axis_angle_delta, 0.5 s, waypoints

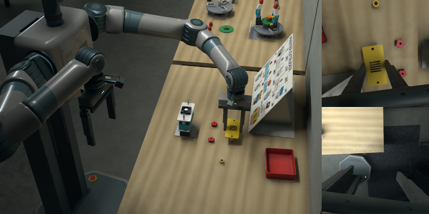R 396 -301 363, 0 0 -100, 0 -100 0, 128. L 705 197 44, 0 0 -100, -98 -19 0, 54. Base. Camera 1051 -1222 1333, -34 70 -63, 92 40 -5

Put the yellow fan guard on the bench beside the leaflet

right position: 0.0 0.0 0.0
left position: 0.0 0.0 -2.7; rotation: -0.32 -0.92 -0.25 0.1; gripper: 4.3
base: 0.1 0.0 0.0
